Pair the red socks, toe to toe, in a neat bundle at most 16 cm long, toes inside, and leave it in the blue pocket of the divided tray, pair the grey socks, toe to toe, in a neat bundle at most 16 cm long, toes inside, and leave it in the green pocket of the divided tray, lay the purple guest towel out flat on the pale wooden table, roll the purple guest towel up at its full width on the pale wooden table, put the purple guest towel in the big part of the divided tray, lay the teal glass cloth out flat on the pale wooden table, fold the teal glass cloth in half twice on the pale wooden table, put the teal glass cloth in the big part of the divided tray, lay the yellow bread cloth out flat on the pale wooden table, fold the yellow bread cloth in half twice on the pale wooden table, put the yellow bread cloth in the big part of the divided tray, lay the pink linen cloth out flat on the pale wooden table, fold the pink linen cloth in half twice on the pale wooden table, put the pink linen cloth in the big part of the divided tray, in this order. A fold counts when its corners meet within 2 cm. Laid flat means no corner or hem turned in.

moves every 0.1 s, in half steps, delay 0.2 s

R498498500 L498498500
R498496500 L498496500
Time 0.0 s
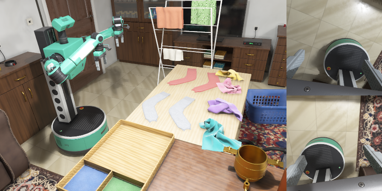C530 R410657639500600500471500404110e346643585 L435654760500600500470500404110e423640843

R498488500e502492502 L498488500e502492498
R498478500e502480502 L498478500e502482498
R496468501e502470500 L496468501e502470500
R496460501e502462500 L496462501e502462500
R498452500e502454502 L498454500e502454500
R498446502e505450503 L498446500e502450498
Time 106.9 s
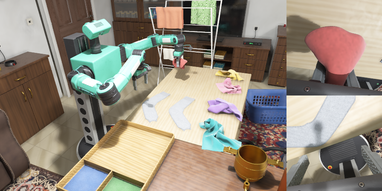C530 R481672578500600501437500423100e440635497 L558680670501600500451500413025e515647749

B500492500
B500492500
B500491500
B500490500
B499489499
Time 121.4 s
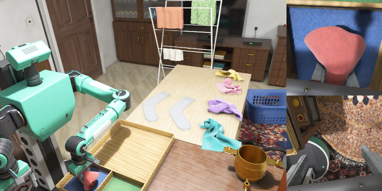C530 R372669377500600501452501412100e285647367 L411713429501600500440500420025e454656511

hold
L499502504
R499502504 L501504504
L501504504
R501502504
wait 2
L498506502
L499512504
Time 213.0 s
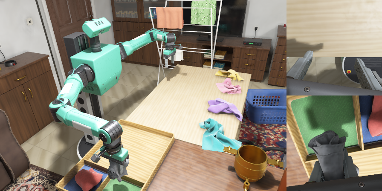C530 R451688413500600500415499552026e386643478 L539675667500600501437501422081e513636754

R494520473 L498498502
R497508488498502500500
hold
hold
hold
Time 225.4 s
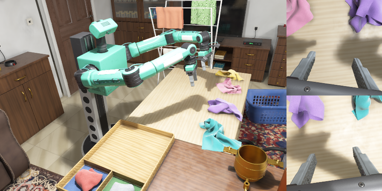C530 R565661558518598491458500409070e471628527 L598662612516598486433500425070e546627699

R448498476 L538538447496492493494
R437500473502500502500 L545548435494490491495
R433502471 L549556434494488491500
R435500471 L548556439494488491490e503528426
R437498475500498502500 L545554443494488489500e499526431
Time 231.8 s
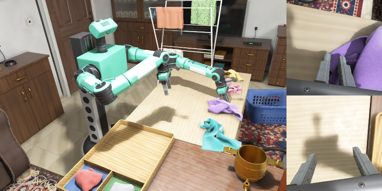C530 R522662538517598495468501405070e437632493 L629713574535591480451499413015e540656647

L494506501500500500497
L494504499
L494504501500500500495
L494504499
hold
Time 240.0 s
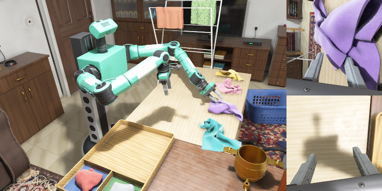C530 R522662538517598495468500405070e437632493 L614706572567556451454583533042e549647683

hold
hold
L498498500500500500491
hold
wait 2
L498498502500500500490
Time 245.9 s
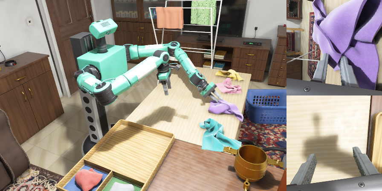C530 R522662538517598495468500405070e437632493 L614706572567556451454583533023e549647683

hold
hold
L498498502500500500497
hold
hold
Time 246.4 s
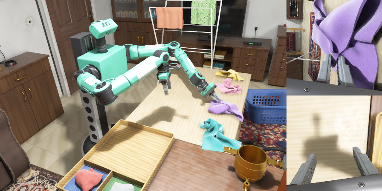C530 R522662538517598495468500405070e437632493 L614706572567556451455583533010e549647683

L498496500500500500495
L498496500500500500495
hold
hold
hold
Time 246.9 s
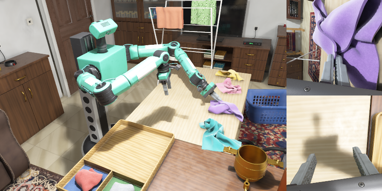C530 R522662538517598495468500405070e437632493 L614706572567556451455583533004e549647683

L498498500500500500490
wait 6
R494496501500498498500 L497486503500500502500
R490496500499496496500 L493472506
R485494499496492493500 L488452509503500503500e498464502
R481494498496490491500 L482440512505500503500e497454507
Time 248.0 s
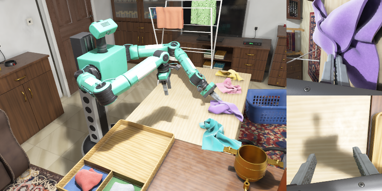C530 R522662538518598495469501405070e436632493 L614704572567556451454583533003e549645684

R479494498497488488500 L479434515503500505500e497454513
R477496499497488488500 L477438517503500505500e496460517
R478496501497490488500 L475434518503500505500
R478494503497490488503 L471432516
R478494503497488488500 L466430515503500503500
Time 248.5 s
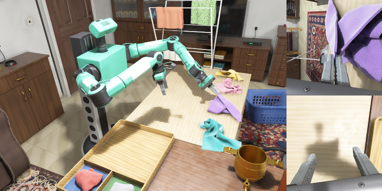C530 R517661538527596494478500402070e428633489 L610690575564560453451580535003e548633689

R480494502499488488494 L464428514502502502500
R480496504499488488500 L460424513502502502500e488458519
R480496504499490488496 L456422514500502502500e486456519
R481494506499490488500 L451418510500502502500e485456517
R479492507499488488500 L448416507500502502500e486458513
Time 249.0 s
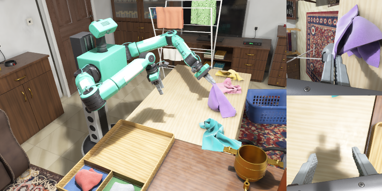C530 R512660538538592496488501401064e420636485 L601671579563562453450578537003e545623695

R477494507500488490500 L446418505502502502500e486460509
R477496507500488490497 L446420507502504502500e484462510
R480494510499490488500 L446422514e483462514
R480494512499488488500 L446422518500502502500
R481494514499488488500 L447424520500502502500
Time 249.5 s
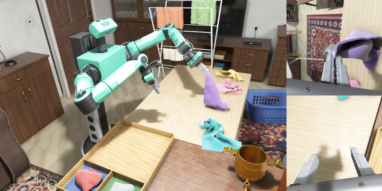C530 R507659540548588500498501400061e412638483 L587651581561563452450577539003e541612700

R479496515499486488500 L446426518502504502500
R481498514501484485500 L446422516502506502500
R479500515503482485503 L444422516500506502500e479464515
R477502517503480485500 L443426518500506500500
R475500518503478485496 L441428523500506500500
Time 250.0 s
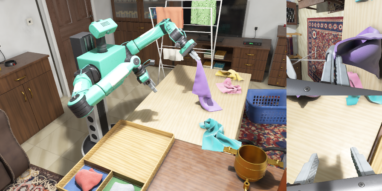C530 R502658543557582507511500401061e404642481 L574631585559564451451576541003e536603705

R477502517503478485500 L442432525500506500500
R479506517503480485500 L446436526500506500500
R483504516503484487500 L454446524500506500500
R488502511502488491500 L465460520e484484514
R493500508501494496500 L482478512
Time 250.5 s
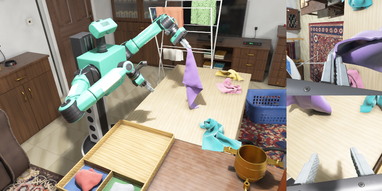C530 R497659547565573520529500404060e392647479 L559613591556564448453577544003e531597711

hold
hold
hold
L498498502500502500500
hold
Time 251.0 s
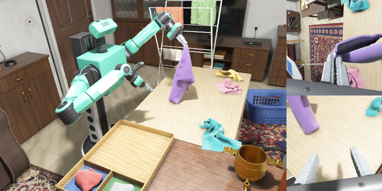C530 R496660548567571523533500405060e391648479 L556610592556564447453577544003e529595712

hold
hold
hold
L498498502502500500500
hold
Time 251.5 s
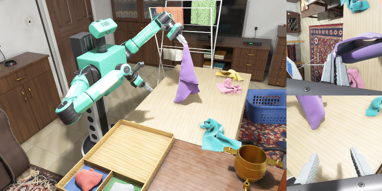C530 R496660548567571523533500405060e391648479 L556610592555564447454577544003e529596712

hold
hold
hold
hold
hold
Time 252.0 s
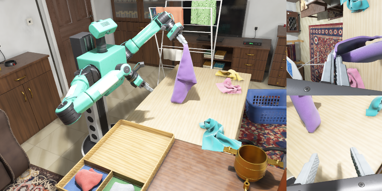C530 R496660548567571523533500405060e391648479 L556610592555564447454576545003e529595712

hold
hold
hold
hold
hold
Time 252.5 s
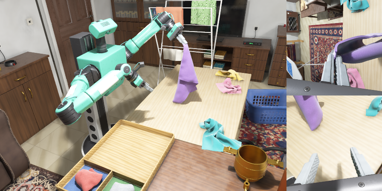C530 R496660548567571523533500405060e391648479 L556610592555564447454576545003e529595712

hold
hold
hold
hold
hold
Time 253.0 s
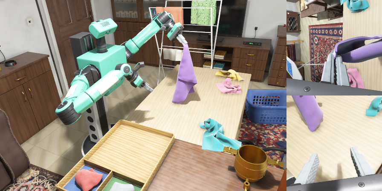C530 R496660548567571523533500405060e391648479 L556610592555564447454576545003e529595712

hold
hold
hold
hold
hold
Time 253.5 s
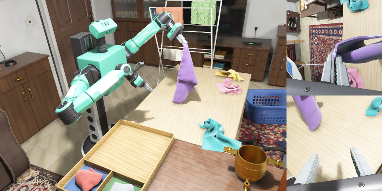C530 R496660548567571523533500405060e391648479 L556610592555564447454576545003e529595712

hold
hold
hold
hold
hold
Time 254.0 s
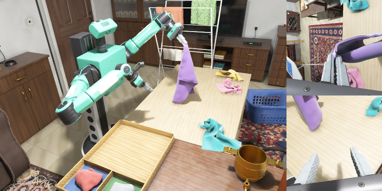C530 R496660548567571523533500405060e391648479 L556610592555564447454576545003e529595712

hold
hold
hold
hold
hold
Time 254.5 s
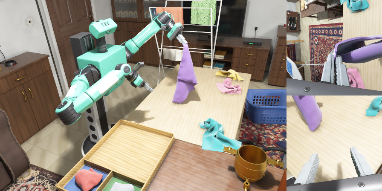C530 R496660548567571523533500405060e391648479 L556610592555564447454576545003e529595712

hold
hold
hold
hold
hold
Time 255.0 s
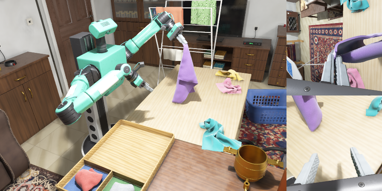C530 R496660548567571523533500405060e391648479 L556610592555564447454576545003e529595712

hold
hold
hold
hold
hold
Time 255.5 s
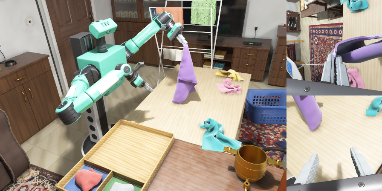C530 R496660548567571523533500405060e391648479 L556610592555564447454576545003e529595712

hold
hold
hold
hold
hold
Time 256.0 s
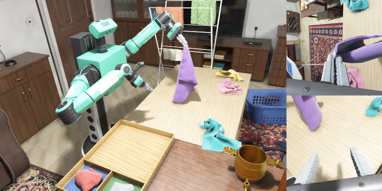C530 R496660548567571523533500405060e391648479 L556610592555564447454576545003e529595712

hold
hold
hold
hold
hold
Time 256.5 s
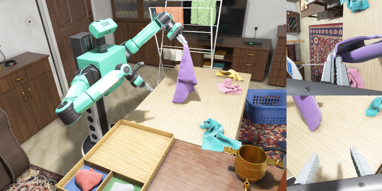C530 R496660548567571523533500405060e391648479 L556610592555564447454576545003e529595712

hold
hold
hold
hold
hold
hold
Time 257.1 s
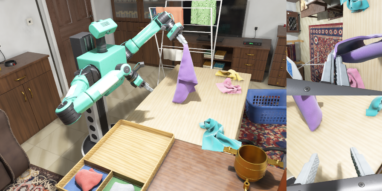C530 R496660548567571523533500405060e391648479 L556610592555564447454576545003e529595712

hold
hold
hold
hold
hold
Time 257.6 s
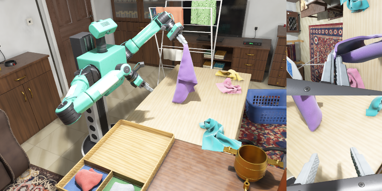C530 R496660548567571523533500405060e391648479 L556610592555564447454576545003e529595712

hold
R498498502506504501500
R499498504513510501503
R501498504519518502500
R501496504523522503495
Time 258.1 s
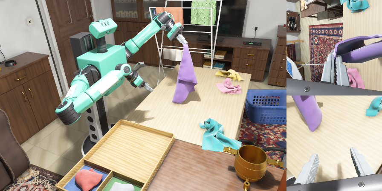C530 R496660548567571524531503405062e390648479 L556610592555564447454576545003e529595712

R501496504528524504500
R501498504528524506500
R501498504528526506500e498498500
R501498506528526504500
R501496506528524504500
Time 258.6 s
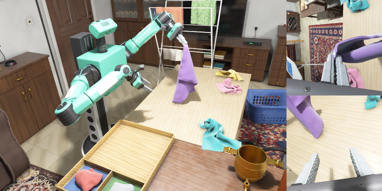C530 R496659549569568525510525404058e390649479 L556610592555564447454576545003e529595712

R501498506528524504500
R503498503528526504503
R501498506526526505500
R502496508528524504497
R502496508528524504500
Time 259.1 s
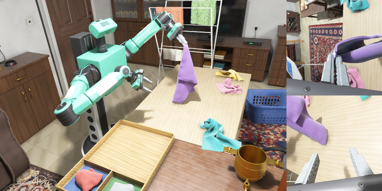C530 R497659550572564526487549413061e389650479 L556610592555565447454576545003e529595712

R502498508528524504500
R504498509526526505500
R504498511528526504500
R504498511528524504500
R502498510528524504503
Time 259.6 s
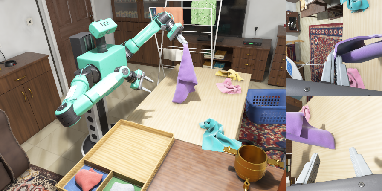C530 R498659551575561524467566433057e391651479 L556610592555565447454576545003e529595712

R504498509526524505500
R504498511528526504495
R505498513528526504494e516500501
R505496513528524504500
R505496513528524504500
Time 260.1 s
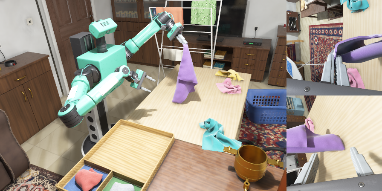C530 R499659554578559522452578461054e394652479 L556610592555564447454576545003e529595712

R504498511528524504500
R507498513526526505500
R509498512526526505500
R507500515528524504503
R507498515528524504500
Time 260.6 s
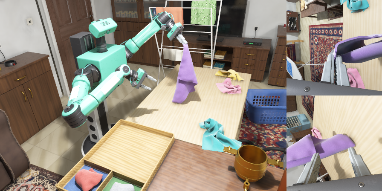C530 R501659557580557518443582492054e400653480 L556610592555565447454576545003e529595712

R507496513528526504495
R507494513528526504500
R507496513526524505500
R505498515526524505500e529502504
R505500515528526504500
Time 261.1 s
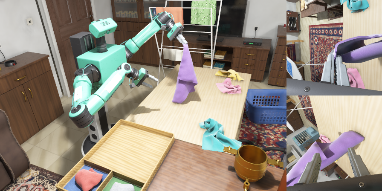C530 R503659560581556514442577526052e408655481 L556610592555564447454576545003e529595712

R505500515528526504500
R505498515528524504503
R508500517526524505500
R508500517525524503495
R510498520526526497500
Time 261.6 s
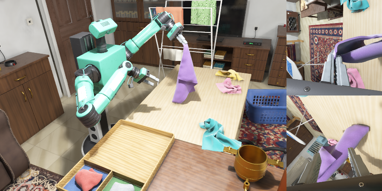C530 R505659564582557510448564556055e416657483 L556610593555564447454576545003e529595712

R513496522527526492496
R515496523526524488500
R518496525524526489500
R521496530524526489500
R524496536524526489500
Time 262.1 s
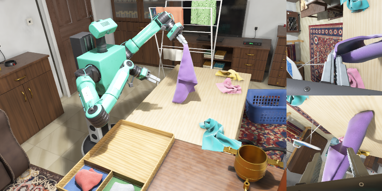C530 R509659569586551504466550580049e428662488 L556610593555564447454576545003e529595712

R528498537524526489503e568522541
R533498540524526489497e571520546
R535496540524526489500e572522552
R535498542524524489500e569524555
R533498542526524488500e565508554 L496498501
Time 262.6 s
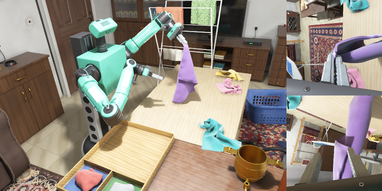C530 R517658578590543494491533594046e446667499 L556610593555565447454576545003e529595712

R532498542526526488500e560486551
R532498544526526488500e558466549
R532496544524524489503e553454548
R526498535519520492500e543456538
R518498525513514495496e529462529
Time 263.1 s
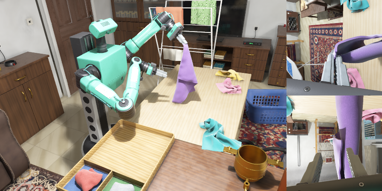C530 R526658589591536482515510598047e462663512 L556610593555564447454576545003e529595712

R507498513507508496500e513478512
Re502490502
hold
L498498498
hold
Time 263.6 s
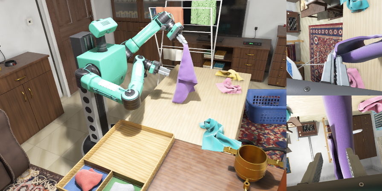C530 R530658594591534477524501597045e466657516 L556610593555564447454576545003e529595712

R498498500
hold
hold
hold
hold
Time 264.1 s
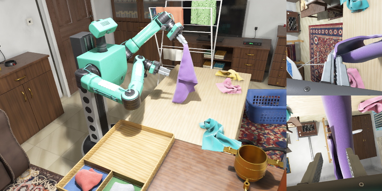C530 R530658594591535477524501597045e466657516 L556610593555564447454576545003e529595712

hold
R497498497
hold
hold
R496498501
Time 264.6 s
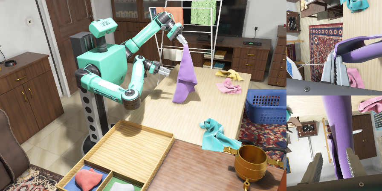C530 R530658594591535477524501597045e466657516 L556610593555564447454576545003e529595712

hold
hold
hold
R507500492502504500503e500494500
R516502486502510500494e500482498
